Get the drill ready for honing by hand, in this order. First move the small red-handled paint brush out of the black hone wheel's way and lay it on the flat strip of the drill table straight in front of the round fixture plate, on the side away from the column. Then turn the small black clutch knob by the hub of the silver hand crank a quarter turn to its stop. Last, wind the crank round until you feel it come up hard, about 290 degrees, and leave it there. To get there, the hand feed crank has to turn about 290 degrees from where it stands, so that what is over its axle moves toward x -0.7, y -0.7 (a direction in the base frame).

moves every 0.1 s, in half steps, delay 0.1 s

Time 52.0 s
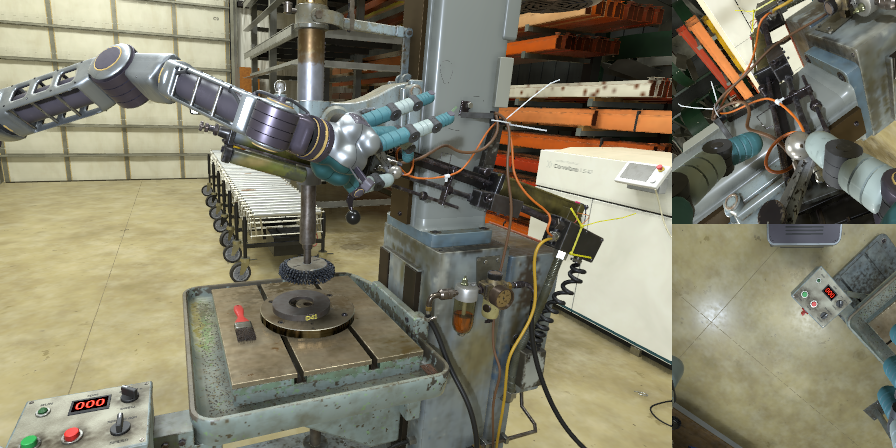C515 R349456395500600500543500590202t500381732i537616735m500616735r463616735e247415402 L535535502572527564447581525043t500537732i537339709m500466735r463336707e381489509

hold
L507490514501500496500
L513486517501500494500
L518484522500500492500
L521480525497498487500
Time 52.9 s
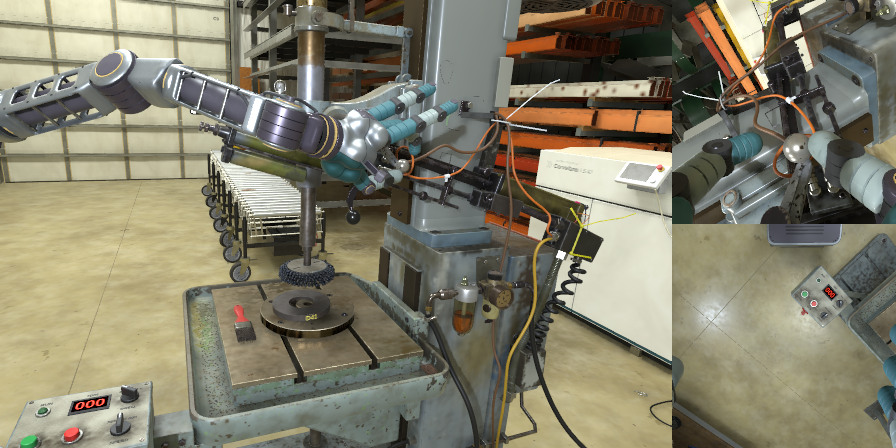C515 R349456395500600500543500590202t500381732i537616735m500616735r463616735e247415402 L541530506573523564456588518046t500541733i537339709m500466735r463336707e382494507

L521452525492500478500t500494499
L518450522492500478500
L514448521492500478500t500491498
L512444521494500478500t500490498
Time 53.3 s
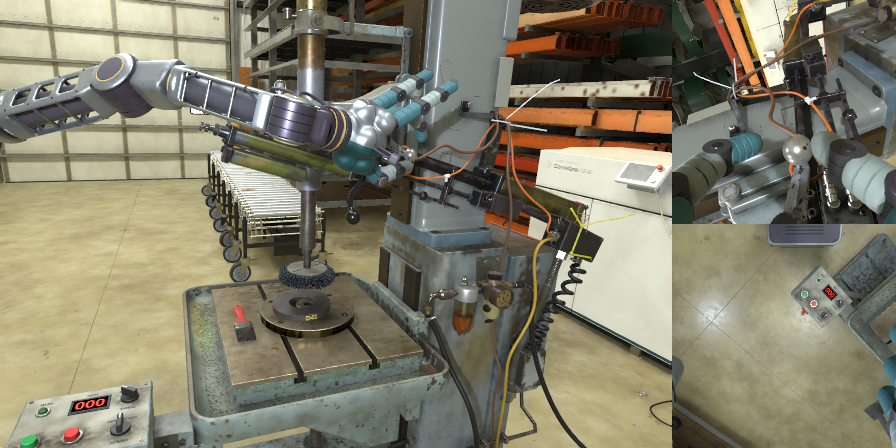C515 R349456395500600500543500590202t500381732i537616735m500616735r463616735e247414402 L546524509575518564469595510048t500542733i537339709m500466735r463336707e382495507

L508442518494500478500t500489498
L505440515494500478500t500488497
L503440515494500478500t500487497
L499438514494498478500t500487497
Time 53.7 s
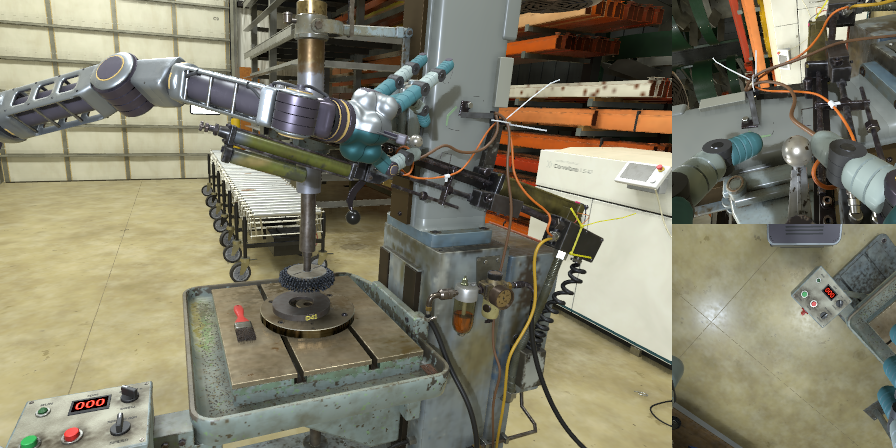C515 R350456395500600500543500590202t500381732i537616735m500616735r463616735e247414402 L548515511576511564483598503047t500541733i537339709m500466735r463336707e382493507

L494438511495498476500t500486497e503512495
L490440510495498476500
L486442509495496476500t500486497
L480440506497496477500
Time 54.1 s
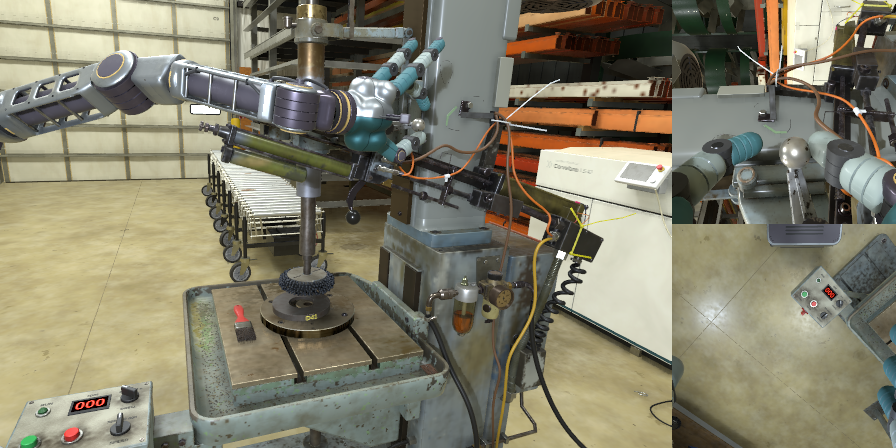C515 R350456396500600500543500590202t500381732i537616735m500616735r463616735e247415402 L549507512577504564498600497045t500539732i537339709m500466735r463336707e382492508

L479446504500496482500
L479452504501496486500
L479460504502496488500t500488496
L481466502
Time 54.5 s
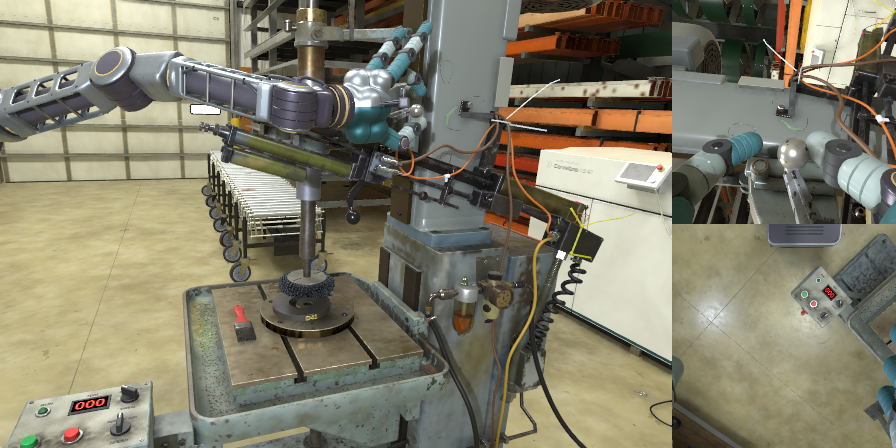C515 R350456395500600500543500590202t500381732i537616735m500616735r463616735e247414402 L547500512575496566510599495043t500537732i537339709m500466735r463336707e381491507

L485472503503498495500
hold
L487480503
Lt500490497
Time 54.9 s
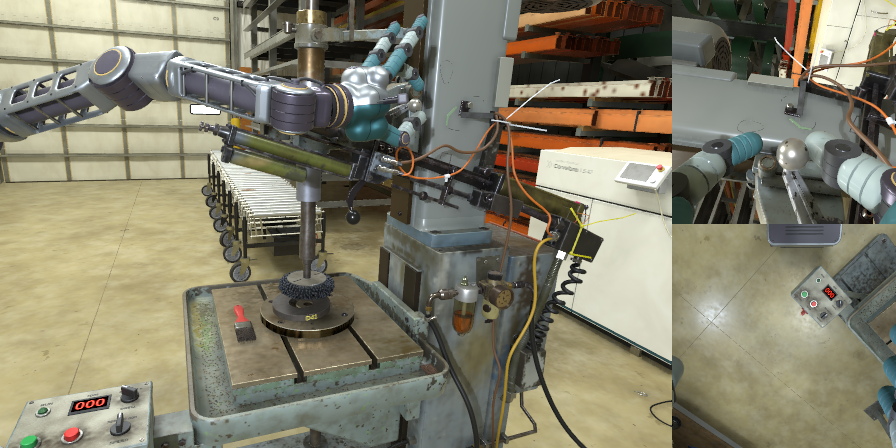C515 R350456396500600500543500590202t500381732i537616735m500616735r463616735e247414402 L546498512575493566513599496042t500536732i537339709m500466735r463336707e381491507

L487480503
L485476503500498498500
L481472502501498496500
L477466501502498492500
L472462498502496490500
